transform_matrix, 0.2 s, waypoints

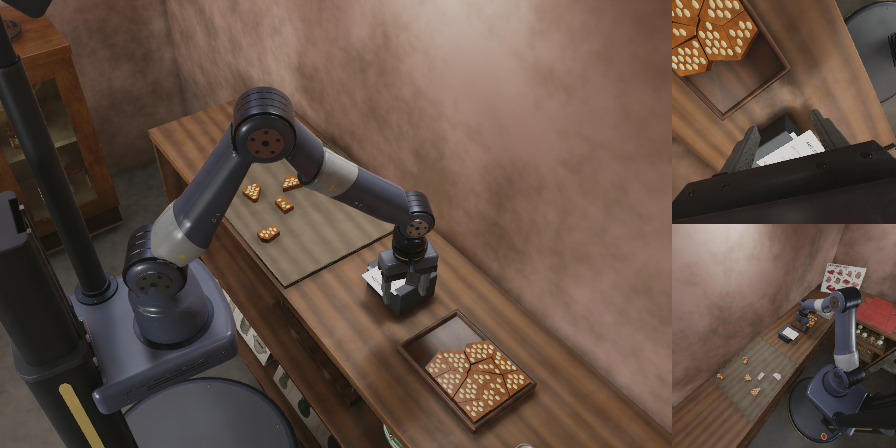R 501 -191 118, 0 -1 -100, -97 23 0, 70. Base. Camera -34 -854 1130, 35 63 -69, 87 -49 0
matrix: -0.226 -0.974 -0.004 0.501 -0.974 0.226 -0.010 -0.191 0.010 0.002 -1.000 0.118; gripper: 0.070
base: 0.000 0.000 0.000

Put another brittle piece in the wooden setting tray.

matrix: -0.243 -0.970 -0.005 0.501 -0.970 0.243 -0.005 -0.143 0.006 0.004 -1.000 0.119
